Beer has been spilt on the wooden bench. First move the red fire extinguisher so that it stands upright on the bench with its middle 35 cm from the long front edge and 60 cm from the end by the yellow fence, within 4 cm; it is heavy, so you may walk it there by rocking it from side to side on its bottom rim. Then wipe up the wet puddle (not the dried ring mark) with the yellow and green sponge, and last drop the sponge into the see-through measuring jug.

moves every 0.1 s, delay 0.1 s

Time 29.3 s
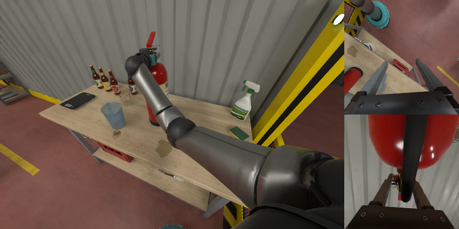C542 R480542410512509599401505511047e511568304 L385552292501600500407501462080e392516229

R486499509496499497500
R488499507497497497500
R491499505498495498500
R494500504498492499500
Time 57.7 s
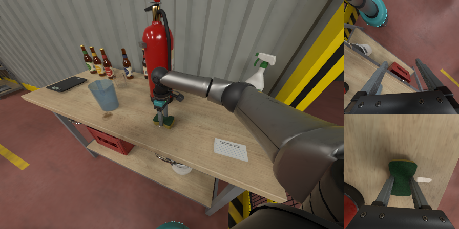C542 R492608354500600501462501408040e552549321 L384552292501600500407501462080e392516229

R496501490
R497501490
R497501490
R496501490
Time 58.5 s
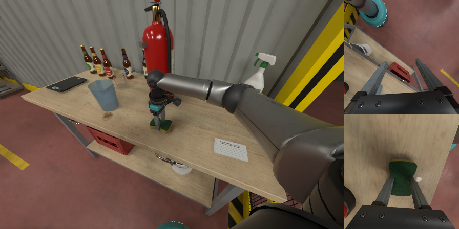C542 R490608347500600501462501408040e552550320 L384552292501600500407501462080e392516229

R497501490
R498501490
R498502490
R498501490
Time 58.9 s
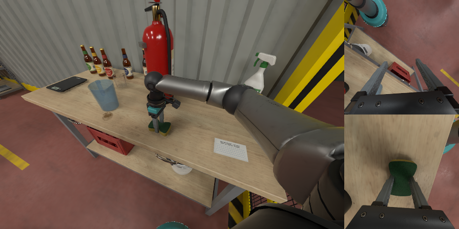C542 R488608343500600501462501408040e552551320 L384552292501600500407501462080e392516229

R498501490
R498502490
R498502490
R498501490
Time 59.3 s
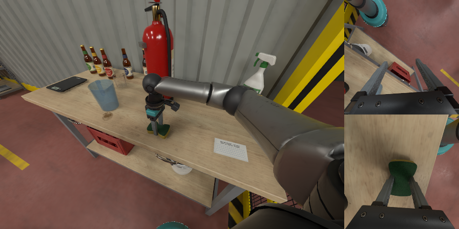C542 R487608339500600501462501408040e553552320 L384552292501600500407501462080e392516229

R498501490
R498501489
R498501489
R498501490
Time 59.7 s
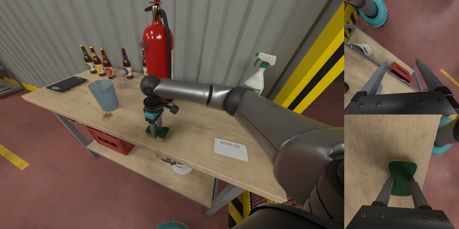C542 R486608335500600501462501408040e553552320 L384552292501600500407501462080e392516229

R498502490
R498502490
R498501490
R498501490
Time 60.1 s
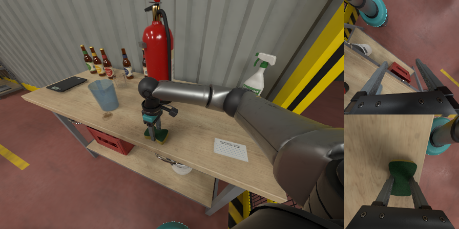C542 R486608332500600501462501408040e552553320 L384552292501600500407501462080e392516229

R499502491
R499502493
R499501495
R499501496
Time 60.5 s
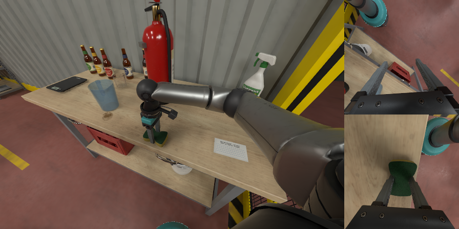C542 R485608329500600501462501408040e552553319 L384552292501600500407501462080e392516229

hold
hold
hold
R501502499
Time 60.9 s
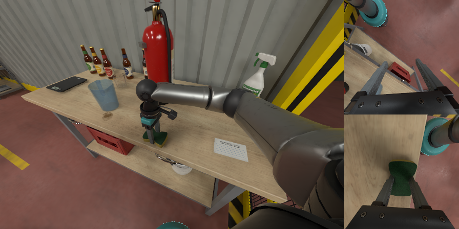C542 R485608329500600501462501408040e552553319 L384552292501600500407501462080e392516229

R503502500
R505502502
R507502504
R508502505
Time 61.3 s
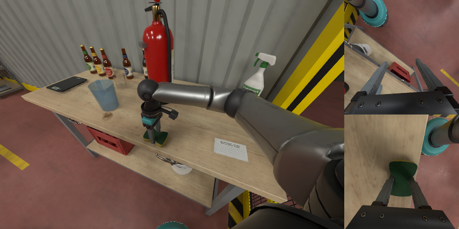C542 R486608330500600500462500408040e554553319 L384552292501600500407501462080e392516229

R509502506e507496500
R510501506
R510501507
R508501507
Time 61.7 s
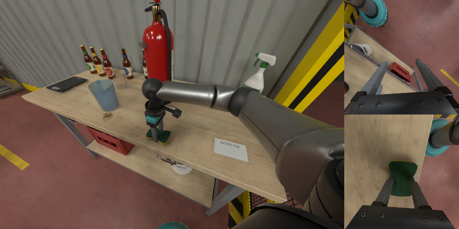C542 R489608332500600500462500408040e556552319 L384552293501600500407501462080e392517229

R507501508
R507501509
R507501510
R506502510
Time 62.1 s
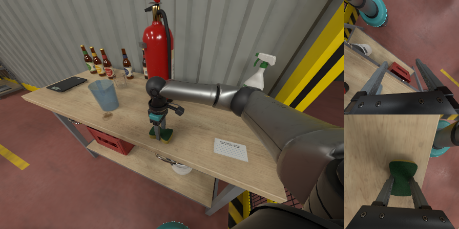C542 R492608335500600500462500407040e558552319 L384552292501600500407501462080e392517229

R505502509
R505501510
R506501511
R505502510
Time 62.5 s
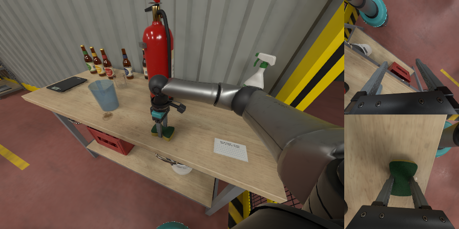C542 R493608338500600500462500408040e558551319 L384552292501600500407501462080e392517229

R504502510
R504501511
R503501511
R500501510
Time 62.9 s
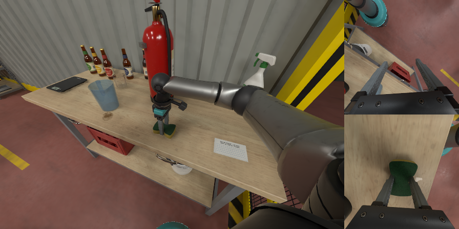C542 R495608342500600500462500408040e559551319 L384552292501600500407501462080e392517229

R497501509
R496501510
R496501510
R496501510
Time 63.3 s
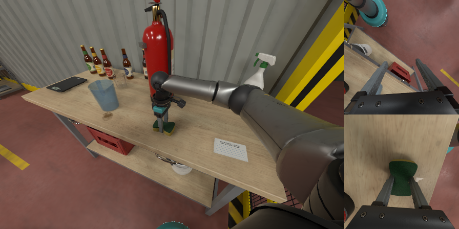C542 R493608345500600499462500408040e557551320 L384552292501600500407501462080e392517229

R496501510
R497501510
R499501510
R501501511
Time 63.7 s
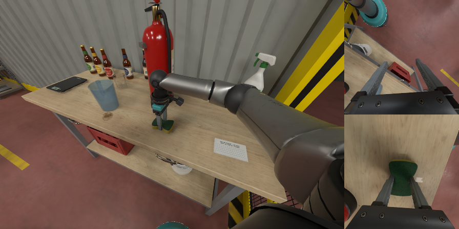C542 R492608349500600500462500408040e553550320 L384552292501600500407501462080e392517229

R502501511
R503501511
R504501510
R505501510
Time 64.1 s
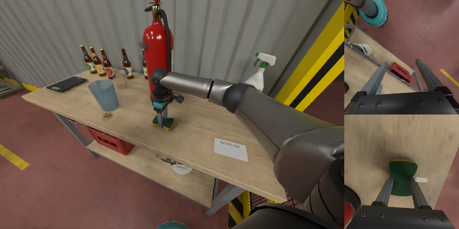C542 R493608353500600500462500407040e553550320 L384552292501600500407501462080e392517229

R505501510
R505502510
R505502510
R506501510
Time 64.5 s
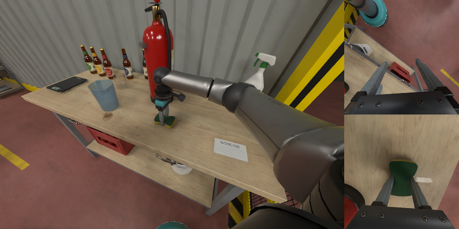C542 R494608356500600499462499407040e552549321 L384552293501600500407501462080e392517229

R506501511
R506502511
R506501510
R506501509
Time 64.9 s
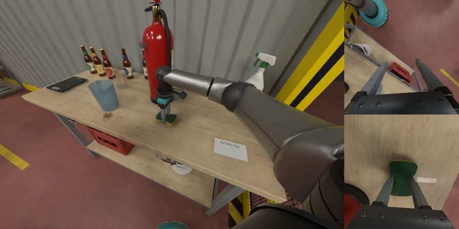C542 R496608360500600500462499408040e552549321 L384552293501600500407501462080e392517229

R505502508
R504501507
R503501506
hold
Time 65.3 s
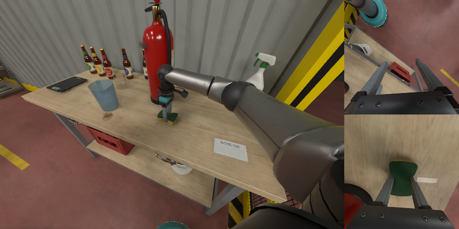C542 R498608362500600500462500408040e552548321 L384552292501600500407501462080e392517229

hold
hold
R501502500
R501502499
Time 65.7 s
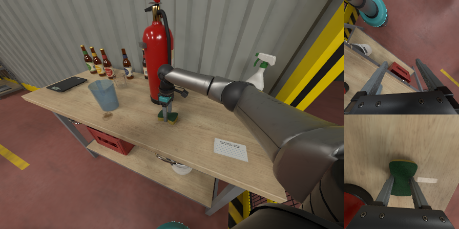C542 R498608362500600500462500408040e552548321 L384552292501600500407501462080e392517229

R500501497
R500501495
R499502493
R499501492
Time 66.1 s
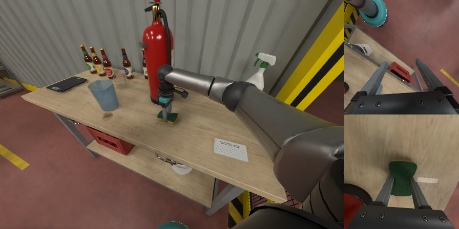C542 R497608360500600500462500408040e553549321 L384552292501600500407501462080e392517229

R499501492
R499501492
R499501492
R498502492
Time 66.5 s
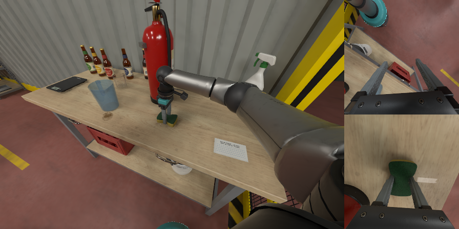C542 R497608358500600501462500408040e554549320 L384552292501600500407501462080e392516229

R498502492
R499501491
R499501491
R498502491
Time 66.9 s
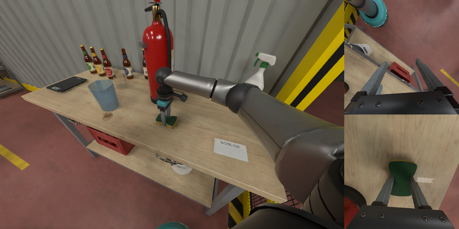C542 R496608354500600501462501408040e555550320 L384552292501600500407501462080e392516229

R498502492
R498501492
R499501491
R499502491e503498500
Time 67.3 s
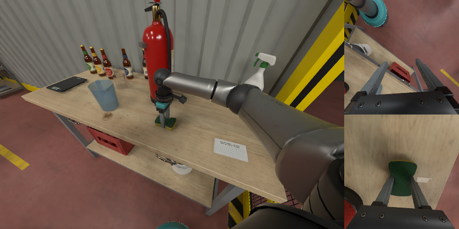C542 R495608351500600501462501408040e556550320 L384552292501600500407501462080e392516229

R499501492
R498501492
R498502492
R498501491
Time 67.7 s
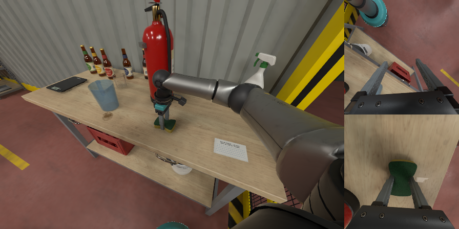C542 R494608348500600501462501408040e556550320 L384552292501600500407501462080e392517229

R498501491
R498501492
R498501492
R498501492
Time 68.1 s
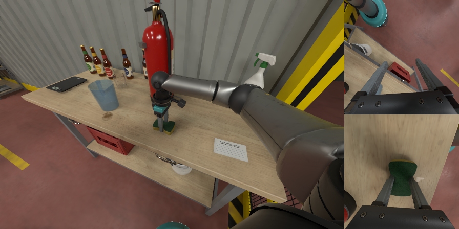C542 R493608345500600501462500408040e557550320 L384552292501600500407501462080e392517229

R498501492
R497501493
R497501493
R497501492
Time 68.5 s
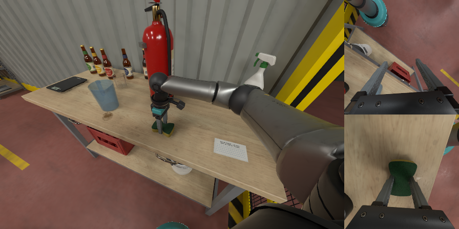C542 R492608342500600500462500408040e557551320 L384552292501600500407501462080e392517229

R497501492
R496501492
R496501492
R497502492
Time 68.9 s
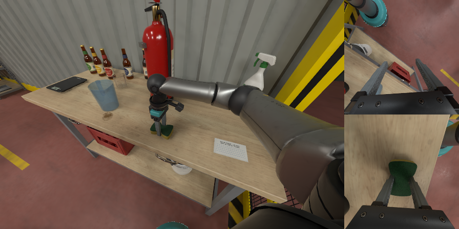C542 R491608339500600500462500408040e556551319 L384552292501600500407501462080e392517229

R497502492
R497501492
R496501492
R496501492
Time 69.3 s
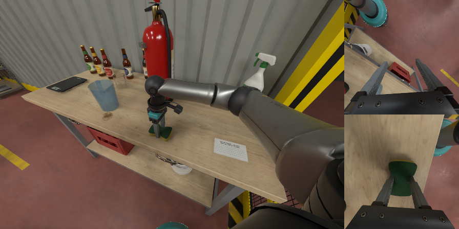C542 R490608336500600501462500408040e556552319 L384552292501600500407501462080e392517229

R497501492
R497502493
R497502493
R497501493
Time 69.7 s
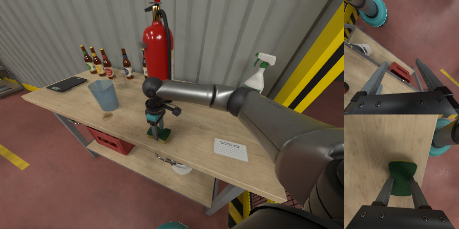C542 R488608333500600501462501408040e555552319 L384552292501600500407501462080e392517229

R498501494
R499501496
hold
R500501498
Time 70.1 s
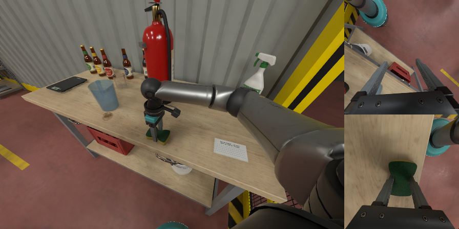C542 R488608332500600501462500408040e555552319 L384552292501600500407501462080e392517229

hold
hold
R500500499
R499498500
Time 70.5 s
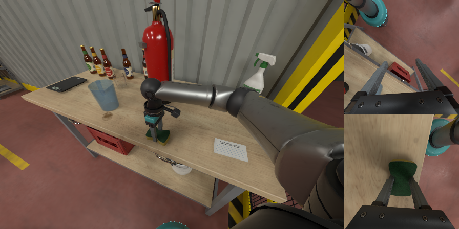C542 R488608332500600500462500408040e555552319 L384552292501600500407501462080e392517229

R499495500500500501500
R498492501
R498488502501501501500
R497485502501501502500
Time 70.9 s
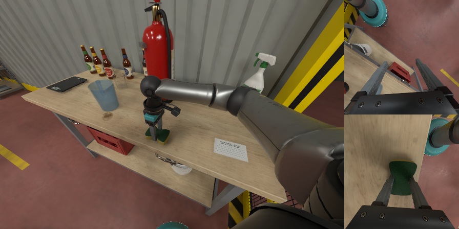C542 R487605332499600500462500408040e555552320 L384552292501600500407501462080e392517229

R496483503501501502500
R496482503501501502500
R494481504501501503500
R492480505501502504500
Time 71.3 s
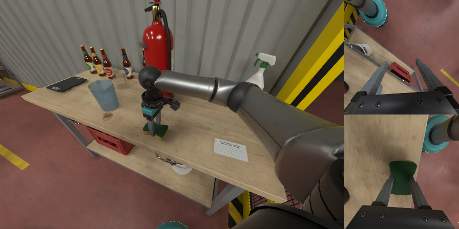C542 R485597333495600502460500408040e554548320 L384552292501600500407501462080e392517229

R490480505502502504500
R489481506503502505500
R487481508503502506500
R485482509503502507500
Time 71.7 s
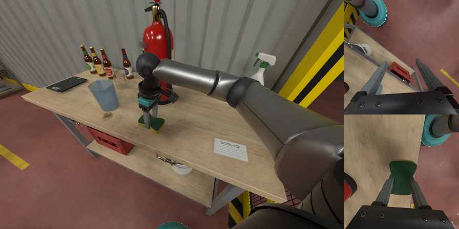C542 R481589335489599506457501410040e553546321 L384552292501600500407501462080e392517229

R482482510504502508500
R480483512505503509500
R477484513505503510500e497496501
R476486514506503511500e496496501
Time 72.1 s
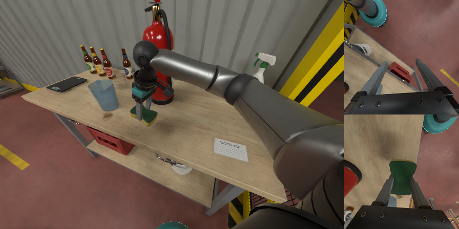C542 R472581341475596513453500412040e551543322 L384552292501600500407501462080e392516229

R475487514507504512500
R474487515507504512500
R473488516507503513500
R472488517508504513500
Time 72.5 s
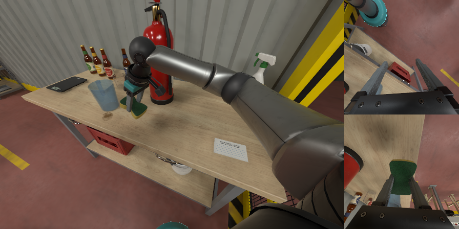C542 R461575347459588524449500414040e549544322 L384552292501600500407501462080e392516229

R473488517509504513500
R473487516509504514500
R474486517509505514500
R476485518509505513500
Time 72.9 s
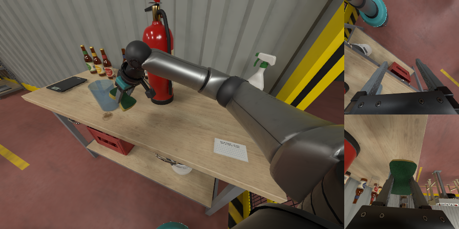C542 R449569355445574538443500418040e545546322 L384552292501600500407501462080e392517229

R477484517510504512500
R479484517510504512500
R480484517509505512500
R480484516509505511500
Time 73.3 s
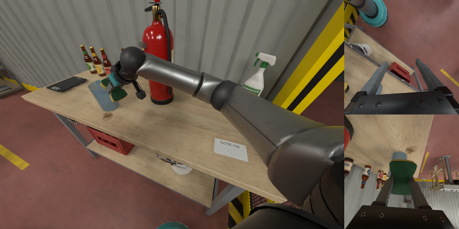C542 R441563361437560550438501421040e542548321 L384552292501600500407501462080e392517229

R481484517509504510500
R482485517509504510500
R483487517508504509500e488503498
R483489517507503508500
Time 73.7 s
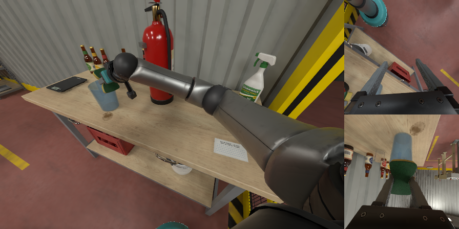C542 R432557368433543561433501426040e537551320 L384552292501600500407501462080e392516229

R482490517507503507500
R483493517506502507500
R483495516505502506500
R483497517505502505500
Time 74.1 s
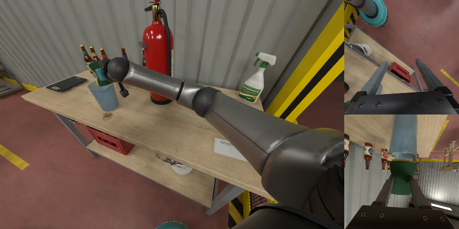C542 R424553377431529567430500428040e528552318 L384552292501600500407501462080e392516229

R483498515505501504500
R484499514504501504500
R485499514503501504500
R486500513503501503500
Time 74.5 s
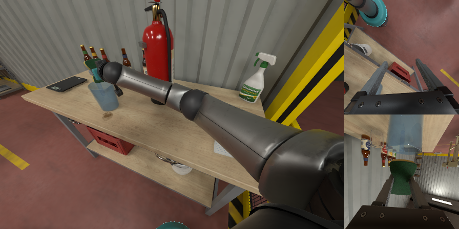C542 R417552383431520569429500429040e519552315 L384552292501600500407501462080e392516229

R488500512503501502500
R490500510503501502500
R492501508502501502500
R494501506501501502500
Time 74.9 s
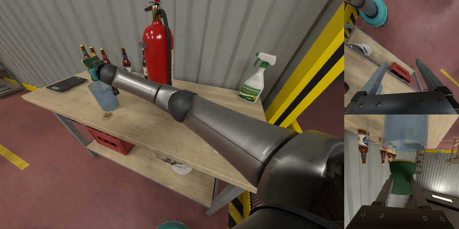C542 R412553388431516571428501430040e512551312 L384552292501600500407501462080e392516229

R495500504501500501500
R497500502
R499500501
hold
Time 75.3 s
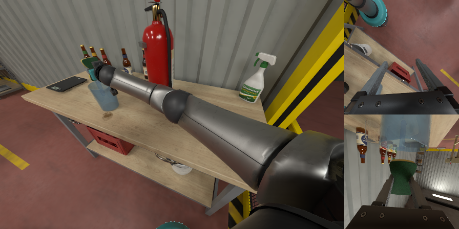C542 R411553389431514571428501430040e509550311 L384552292501600500407501462080e392516229

hold
hold
R500502500
R500504501
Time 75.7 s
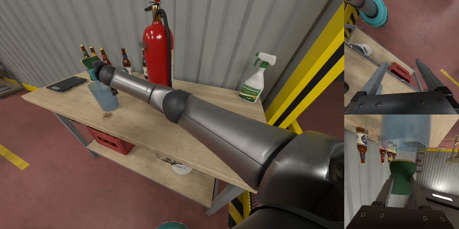C542 R411553389431514571428501430040e509550311 L384552292501600500407501462080e392516229

R500507501
R500509500
R500512500
R500514500
